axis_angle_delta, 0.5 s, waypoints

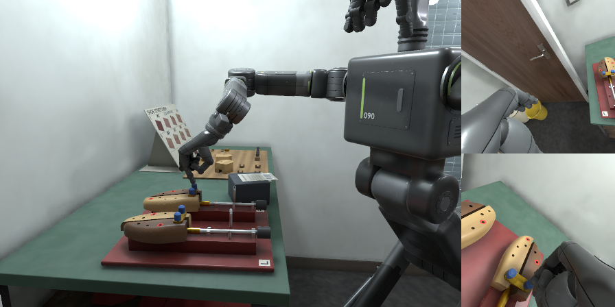R 524 -197 114, 1 0 -100, 89 -45 1, 0, tips 21 44 80, 17 49 125, 6 44 75, -10 40 67, -22 39 59. L 358 224 445, 0 0 -100, -100 -10 0, 96, tips 15 12 123, 21 -106 124, 4 -106 125, -13 -107 122, -28 -104 102. Base. Camera 736 569 361, -38 -90 -22, -92 39 0

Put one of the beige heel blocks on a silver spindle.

right position: -0.2 0.1 3.6; rotation: 0.26 0.69 0.67 0.8; thumb: 0.0 0.0 0.0; index: 0.0 -0.1 0.0; middle: 0.0 0.0 0.0; ring: 0.0 0.0 0.0; little: 0.0 0.0 0.1
left position: 0.0 0.0 0.0
base: 0.0 0.0 0.0
